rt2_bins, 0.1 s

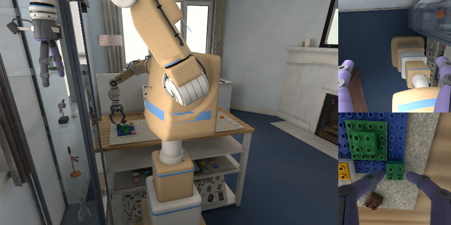R 266 -599 58, 0 0 -100, 100 6 0, 34, tips 0 -25 146, 0 26 146. L 398 182 545, 4 0 -100, 0 -100 0, 126, tips 0 75 146, 0 -74 147. Base. Camera 213 794 641, -23 -91 -35, -97 24 -1

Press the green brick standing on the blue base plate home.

0 128 128 128 128 128 128 203 128 130 128 128 127 128 128 128 128 128 128 128 0 128 128 128 128 128 128 128 128 128
